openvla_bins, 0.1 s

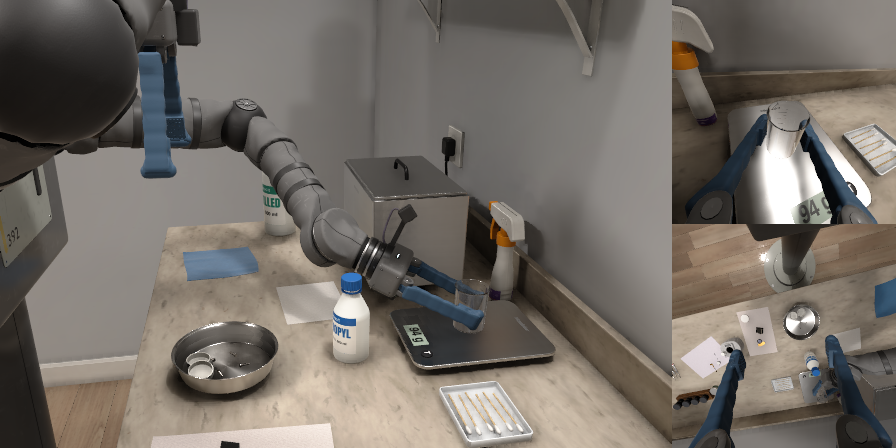R -190 -83 683, 0 93 36, -11 -35 93, 124. L 214 132 944, 89 44 -11, -28 35 -90, 46. Camera 511, 0 -93 -36

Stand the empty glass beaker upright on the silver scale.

128 128 128 128 128 128 255 128 128 128 128 128 128 125
